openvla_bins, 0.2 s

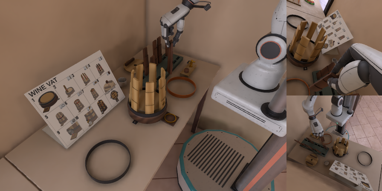R 147 -278 1023, 1 74 68, -96 20 -20, 0, tips 21 51 176, 23 78 178, 9 64 89, -14 60 80, -31 60 72. Camera 1533, 0 -73 -68

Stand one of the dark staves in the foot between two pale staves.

122 135 119 128 109 113 0 128 128 128 128 128 128 128 128 128 128 128 128 128 128 128
